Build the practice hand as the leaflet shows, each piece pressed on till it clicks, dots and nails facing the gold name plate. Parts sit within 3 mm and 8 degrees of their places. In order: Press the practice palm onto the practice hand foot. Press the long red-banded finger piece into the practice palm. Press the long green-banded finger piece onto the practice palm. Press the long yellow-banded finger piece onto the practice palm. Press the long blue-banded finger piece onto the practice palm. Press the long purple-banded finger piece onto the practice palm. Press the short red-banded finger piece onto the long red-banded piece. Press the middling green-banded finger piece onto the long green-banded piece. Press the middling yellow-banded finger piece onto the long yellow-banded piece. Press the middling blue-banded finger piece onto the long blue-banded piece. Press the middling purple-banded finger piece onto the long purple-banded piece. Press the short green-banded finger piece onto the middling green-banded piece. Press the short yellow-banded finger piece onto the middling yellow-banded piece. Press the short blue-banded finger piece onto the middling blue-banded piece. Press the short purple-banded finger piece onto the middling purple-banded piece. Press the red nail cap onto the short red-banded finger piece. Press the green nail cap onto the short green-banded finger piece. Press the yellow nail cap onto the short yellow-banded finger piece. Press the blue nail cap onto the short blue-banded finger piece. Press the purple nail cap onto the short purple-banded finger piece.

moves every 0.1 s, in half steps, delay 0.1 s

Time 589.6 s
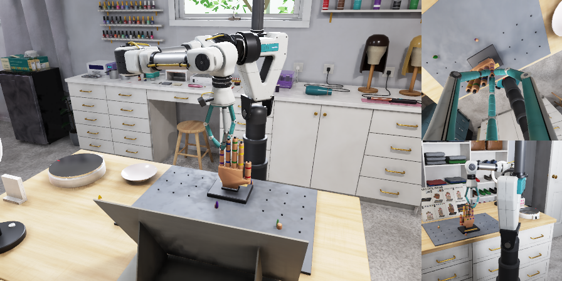C524 R507607487502600503481498598009t500490699i510507699m491506699e429542529

hold
hold
hold
R501500503t500512496i484491493m516490493
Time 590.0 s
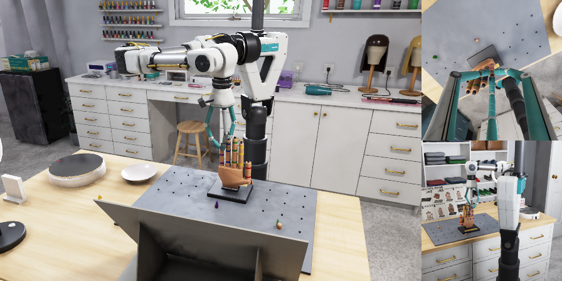C524 R507607487502600503481498598009t500490699i510506699m492506699e429542529

R501502503t500516494i478488490m522487490
R501508503t500517493i477488489m522487489
R503510504
R503510504t500516494m522486489
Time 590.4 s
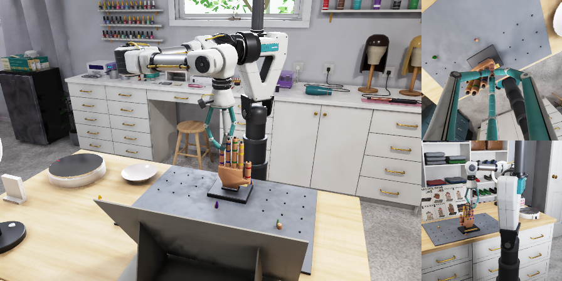C524 R507608487502600503481498598007t500491698i509506698m492506699e429542529

Ri478487490m523486489
hold
hold
hold
R501508503
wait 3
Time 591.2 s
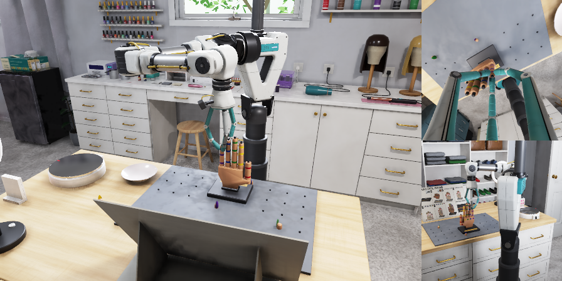C524 R507609487502600502481498598008t500491698i510506698m492506699e429542529

R501502503t500508497i489494495m512493495
R501500503t500499500i500500501m500500501
R501498503i501500500m499500500
Rt500499500i501501500m499501500
Rt500498500i501501499m499501499
R502494505t500497500i502501500m498501500
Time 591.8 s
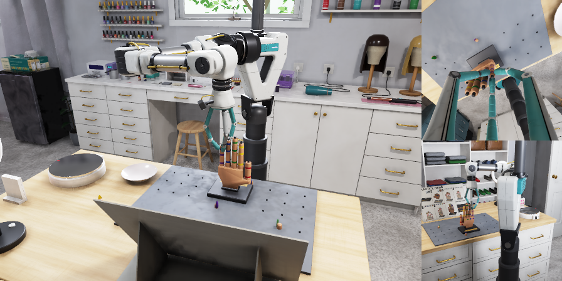C524 R507609487501600503481498598012t500489698i511507698m490508699e429543529

R502476505t500497500i503501500m497501500
R501454503500502500500t500497500i502501500
R497424496500506500500t500497501i501501501m497501501
R491404487500512500500i501500501m498500500
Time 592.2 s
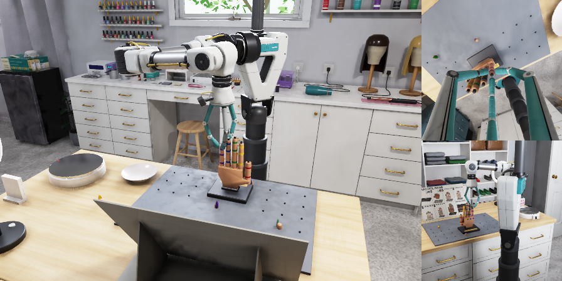C524 R507605487502600503482498598018t500485698i514508698m487509699e429542529

R477404469502522501500t500498501i501500501m498500500
R461420446499532502500t500497500i503501500m497501500
R447458426499540502500t500497500
R436496412498544504500t500497500
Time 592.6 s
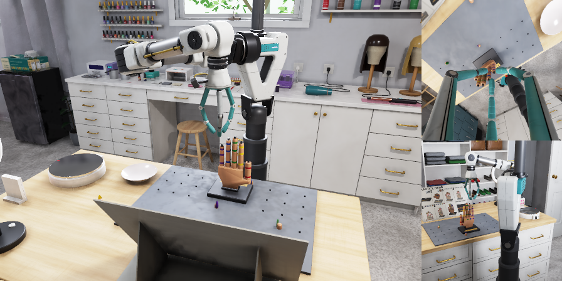C524 R502590479502600502498498600025t500481699i517510699m483510699e431541527

R432530410499546502500t500497500i503502500m497501500
R432550410498548504500t500497500m497502500
R435564414498548504500t500497500i503502500m497502500
R438572417498548504500
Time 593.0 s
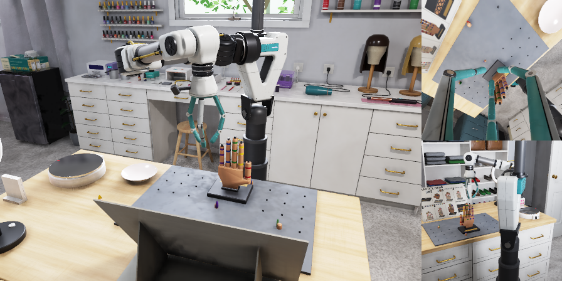C524 R490597464501600502524497597033t500477699i520511699m480511699e431542527

R440578421496546503500e503508493
R444582422496548503500e509510486
R445584425496548503500e511514485
R446588428496548503500e514516480
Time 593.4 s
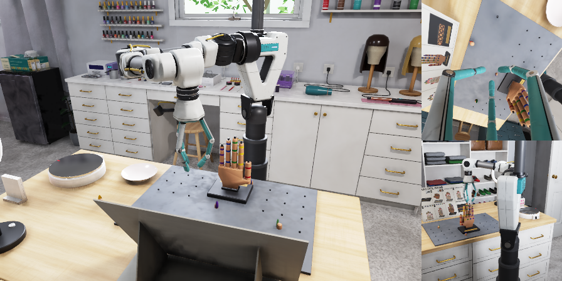C524 R481610451501600502549498587035t500476699i521512699m479512699e432544524

R448590429496546503500e520524476
R449592429495544502500e522524473
R451594435496538503500e527530471
R456592439497530501500
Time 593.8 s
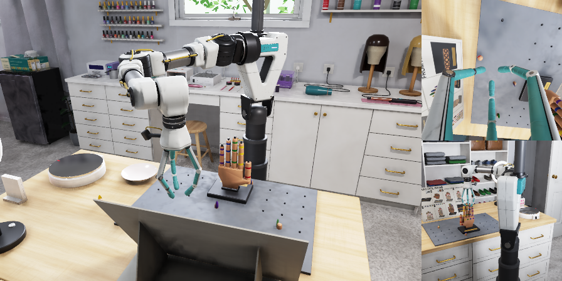C524 R472626439500600501569499572035t500476699i521512699m479512699e436548520

R466580455497518501500
R476566471497510501500
R488544488
R495522497
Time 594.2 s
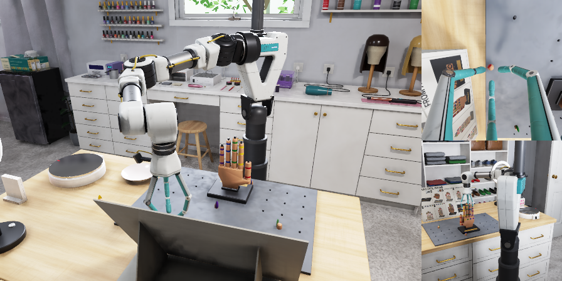C524 R467638432500600501575499566035t500476699i521512699m479512699e440552516

R501508503
hold
hold
hold
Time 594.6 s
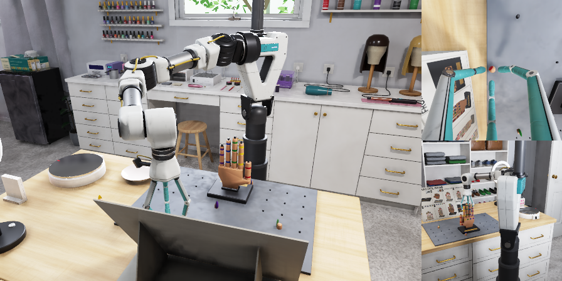C524 R467640432500600500575500566035t500476699i521512699m479512699e440552516

hold
hold
R502496501
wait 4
R501510503500502500500
R501524503
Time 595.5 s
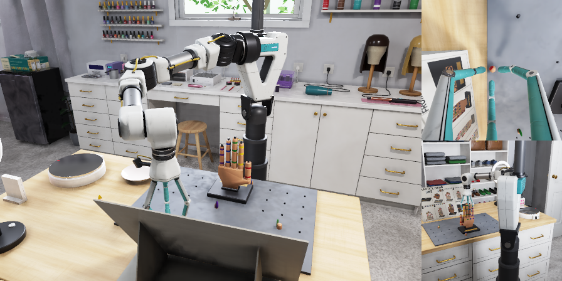C524 R467639432500600500575500566035t500476699i521512699m479512699e440553516

R500538504
R500542504t500503500i498499500m502499500
R500536504t500508500i493496500m507496500
R501524503t500502500i498499500m503498500
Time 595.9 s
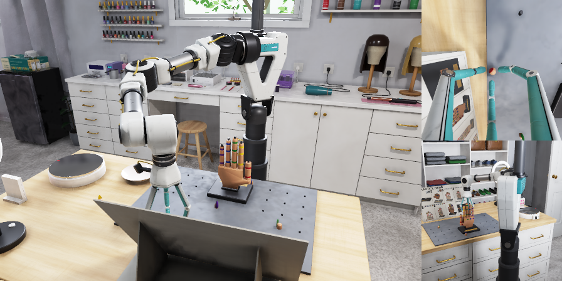C524 R467645432500600500576500565034t500477699i520512699m480512699e441554516

R501512503t500506499i492495498m508495498
Rt500504500i497498500m503498500
Rm503498501
Rt500499500i499500500m501500500
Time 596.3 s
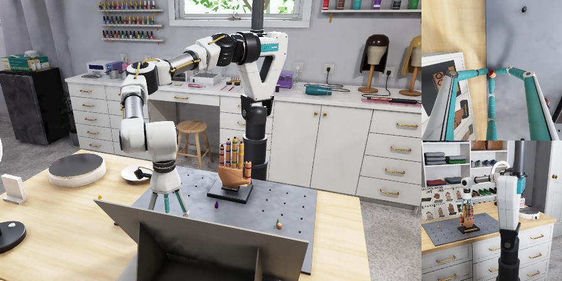C524 R467648432500600500576500565018t500485699i514508699m487507699e441555515

R501494503t500503498i494497498m507497497
R501488503
R501474503t500502499i496498498m504498498
R503460504t500502499i494498498m505498498
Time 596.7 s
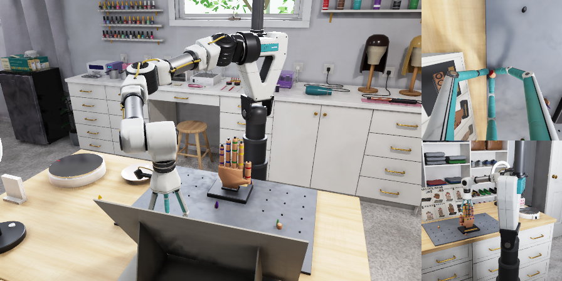C524 R467648432500600500576500565016t500486698i513507699m488507699e441555516

R503444504t500504499i493497498m507497498
R503440504i492497498m508496498
R501452503i492496497
Rt500504499m508496497
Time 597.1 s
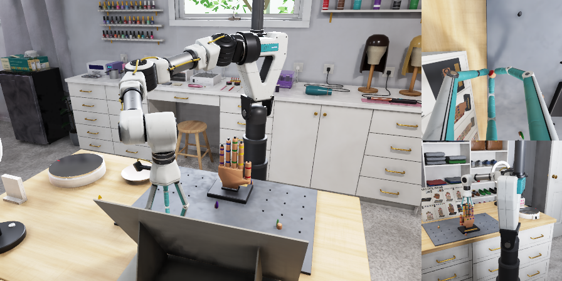C524 R467641431500600500576500565016t500486698i513507699m488507699e440553516

Ri492496497m509496497
R501494503t500505498
Ri491496497
hold
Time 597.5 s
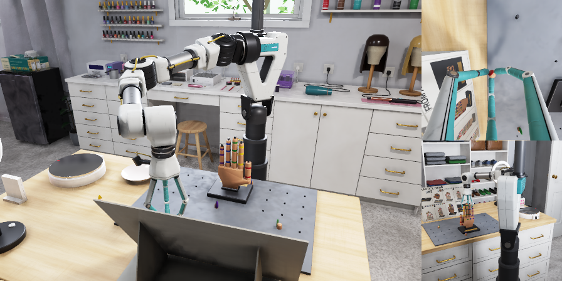C524 R467638432500600500576500565015t500486698i513507698m488506699e440552516

R507486508500498500500t500505499m510496496
R518466518500492500500i490496497
R535444530500476500500m511495496
R549428541500450500500t500506498i489496496
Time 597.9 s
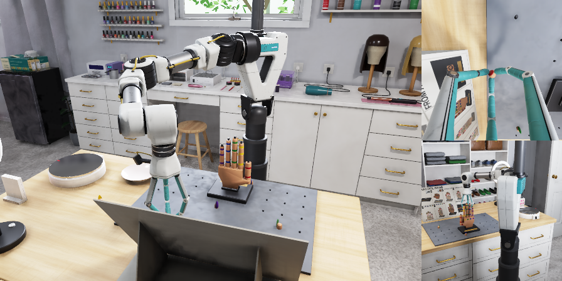C524 R468636433500600500574500567015t500486698i513507698m488506698e439551517

R555426546500428500500
R554432544500412500500
R549440541500406500500
R546446538501402498500
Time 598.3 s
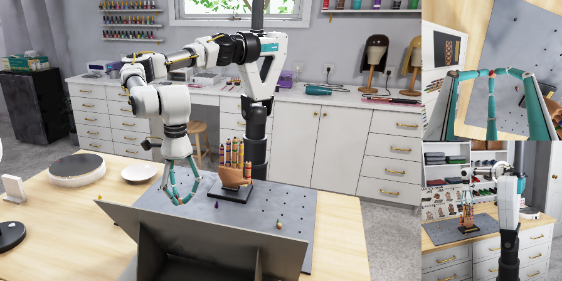C524 R476626438500600500549501587015t500487698i513507698m488506698e437549519

R545448535501402498500
R545450537502402501500
R545452537500404500500i489495496m512495496
R546452538500404500500t500506498i488495496
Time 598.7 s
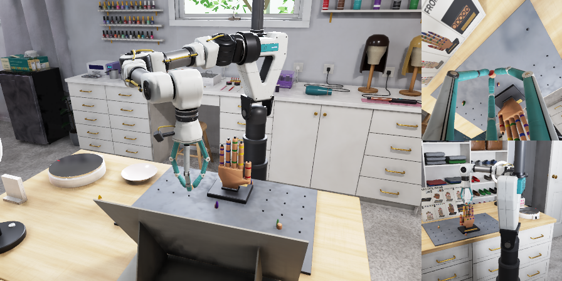C524 R483617444500600500496500600015t500487698i513507698m488506698e436547520

R546452538500402500500
R546454538500402500500
R546454538502402501500
R548456538502402501500
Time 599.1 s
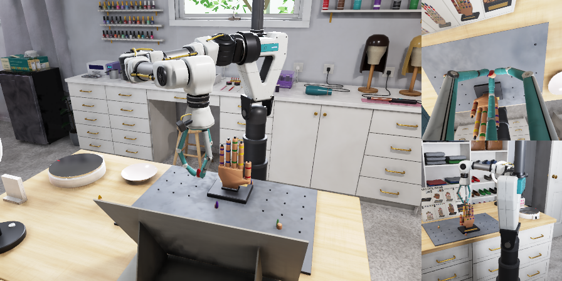C524 R491609450500600499439500579014t500487698i512507698m488507699e436546520

R547456540503402499500e503490495
R549458541501402498500
R549458541501404498500
R549460541500404500500
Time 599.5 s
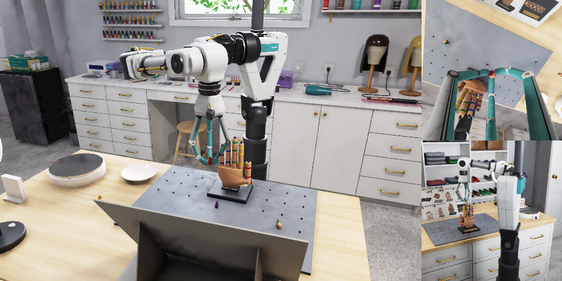C524 R498603456500600500409500541014t500487698i512507698m488507699e437545519

R551462542500404500500
R553464543500402500500
R553466543502402501500
R554468544502402501500
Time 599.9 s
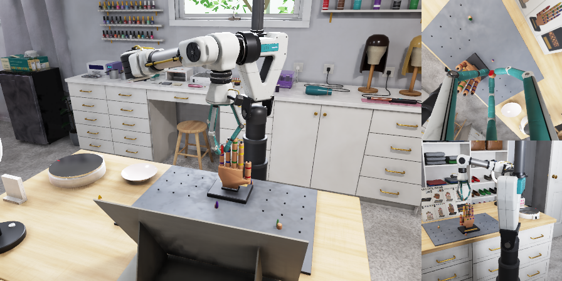C524 R507597463500600500402500481014t500487698i512507698m488507699e439544516

R554472544500402500500
R556478545501404498500
R555484546501404498500
R557492547501404498500
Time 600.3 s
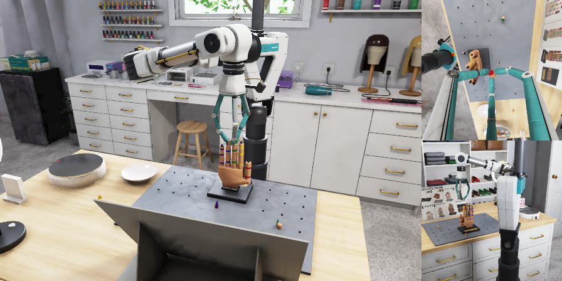C524 R514593468500600500422500437014t500487698i512507698m488507699e442545513

R556506545500402500500e519502483
R556524545500402500500e516508485
R549548541500406500500e511512492
R541576535500416500500e503520499
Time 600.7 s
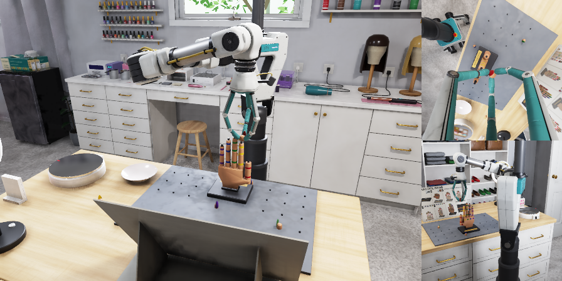C524 R525595476500600500473500404014t500487698i512507698m488507699e447546509

R527588526500434500500
R516584517501458498500
R508564511
R504540506
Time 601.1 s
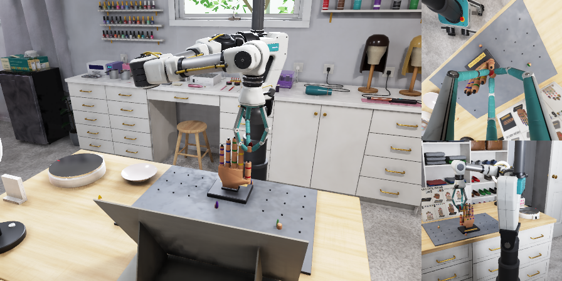C524 R529607480500600500507500400014t500487698i512507698m488507699e447549509

R501520503
hold
hold
Ri487495495m513496495
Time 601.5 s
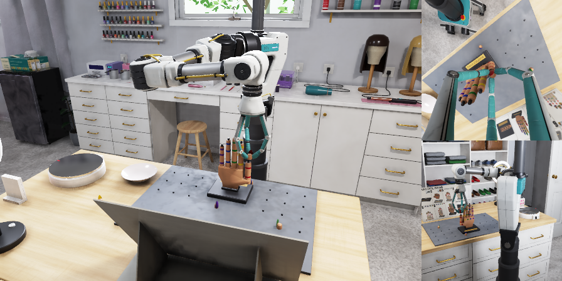C524 R529612480501600500510500400014t500487698i512507698m488507699e446550510

R501496503499500502500
hold
hold
hold
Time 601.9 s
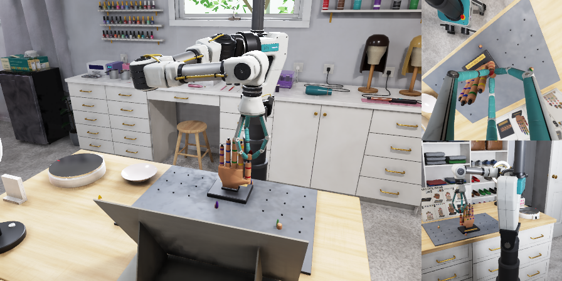C524 R529612480500600500510500400014t500487698i512507698m488507698e447550509

R499502506495496497500
R496508509492492494500
R496512509
R497512507
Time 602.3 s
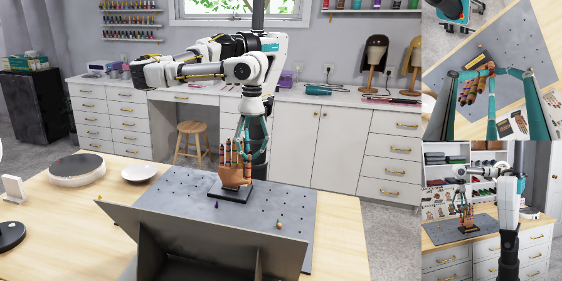C524 R529613480501600498511498401014t500487698i512507698m488507698e445550511

R500510504498498499500
R502508501
R501504503
hold
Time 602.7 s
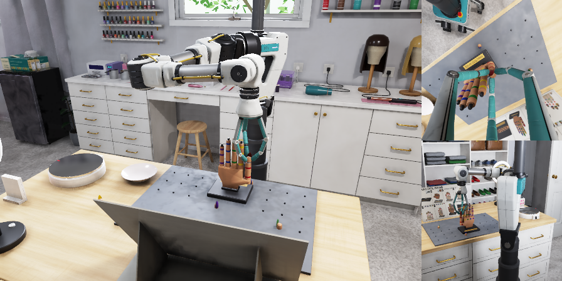C524 R529615480503600496513496401014t500487698i512507698m488507698e444550512

hold
hold
R501500503t500507498i483494494m515493494
R501502503t500515495i474489489m524487489
R498510504t500517494i472488487m527486487
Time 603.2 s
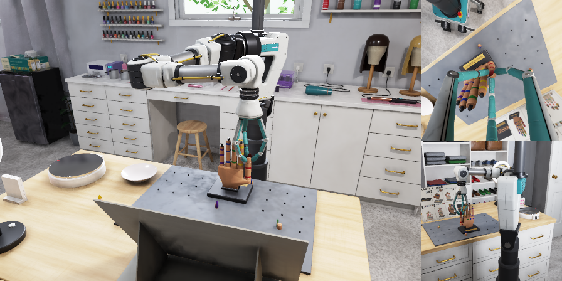C524 R528616480503600496513496401014t500487698i512507698m488507698e444550512

R496518505
R496518505
hold
Rm528488488
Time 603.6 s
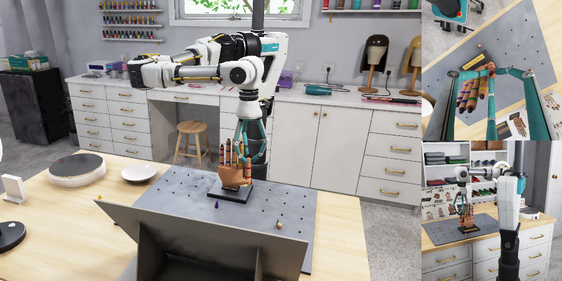C524 R528617481503600496513496401013t500488697i512507698m488506698e443550513

hold
hold
R499504502t500507498i485493495m514493495
R502498501t500499500i499500500m500499500
Ri501500500m499500500
